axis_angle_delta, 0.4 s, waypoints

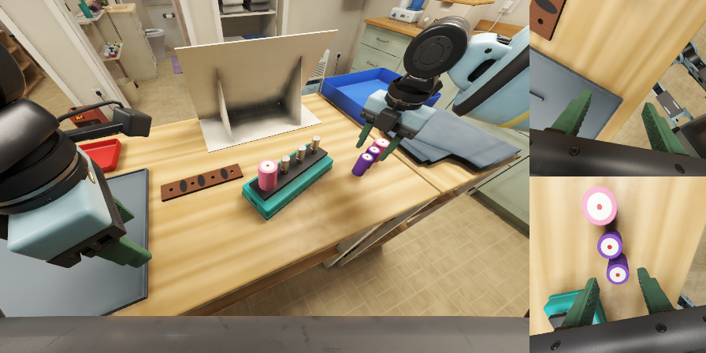R 544 -265 89, 1 0 -100, -75 -66 -1, 50. L 306 184 146, 0 0 -100, -75 -66 0, 66. Base. Head 0 51. Camera 216 0 383, 63 0 -77, 0 -100 0

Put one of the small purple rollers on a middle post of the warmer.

right position: -0.1 0.3 -6.0; gripper: 6.0
left position: 0.0 0.0 0.0
base: 0.0 0.0 0.0
